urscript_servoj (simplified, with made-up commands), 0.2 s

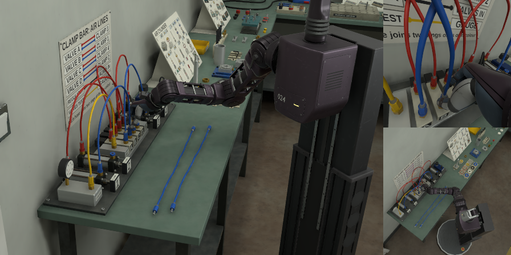R joints -14 41 21 112 5 -80 101, 390 -497 109, 50 -3 -86, -5 -100 1, 10, tips 12 23 104, 13 54 106, 5 37 62, -8 34 55, -18 32 50. Torso joints 771. Base. Camera 1131 990 924, -50 -74 -45, -84 55 3
servoj([-0.2491, 0.7122, 0.3620, 1.9584, 0.0940, -1.4010, 1.7637])
rq_move(224)
set_thumb([0.012, 0.023, 0.104])
set_index([0.013, 0.054, 0.106])
set_middle([0.005, 0.037, 0.062])
set_ring([-0.008, 0.034, 0.055])
set_little([-0.018, 0.032, 0.050])
set_torso([0.771])
set_base([0.000, 0.000, 0.0000])

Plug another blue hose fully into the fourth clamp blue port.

servoj([-0.2836, 0.7203, 0.3867, 1.9874, 0.1096, -1.4081, 1.7694])
rq_move(222)
set_thumb([0.012, 0.023, 0.105])
set_index([0.012, 0.055, 0.106])
set_middle([0.006, 0.037, 0.062])
set_ring([-0.008, 0.034, 0.054])
set_little([-0.018, 0.033, 0.050])
set_base([0.000, 0.000, 0.0003])
